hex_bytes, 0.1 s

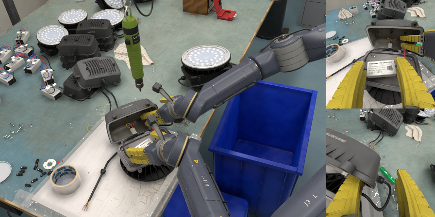R -100 905 938, -55 61 57, 69 -6 72, 79. L -131 873 749, -54 57 61, 75 0 66, 77. Camera 964, -5 69 72, 100 8 0

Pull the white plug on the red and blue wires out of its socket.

7F88187F37E97F780B4A77FD7F27F67E780081482B
